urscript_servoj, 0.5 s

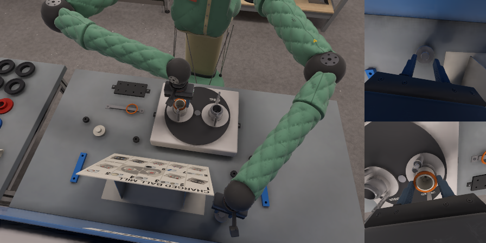R joints 96 25 -96 109 -86 84 -104, 678 56 135, 0 2 -100, 14 -99 -2, 56. L joints 95 34 -109 62 96 -69 26, 1040 335 58, 17 0 -99, -3 -100 0, 42. Torso joints 587. Base. Camera 1129 196 903, -43 -12 -89, -28 96 0
servoj([1.6821, 0.4414, -1.6694, 1.9073, -1.5007, 1.4707, -1.8209]) # right
rq_move(124) # right
servoj([1.6645, 0.5984, -1.8948, 1.0898, 1.6833, -1.2039, 0.4503]) # left
rq_move(157) # left
set_torso([0.587])
set_base([0.000, 0.000, 0.0000])

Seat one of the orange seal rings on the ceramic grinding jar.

servoj([1.6901, 0.4421, -1.6848, 1.9085, -1.4968, 1.4492, -1.8226]) # right
rq_move(147) # right
servoj([1.6662, 0.5990, -1.8944, 1.0905, 1.6839, -1.2054, 0.4501]) # left
set_torso([0.585])
set_base([0.000, 0.000, -0.0001])
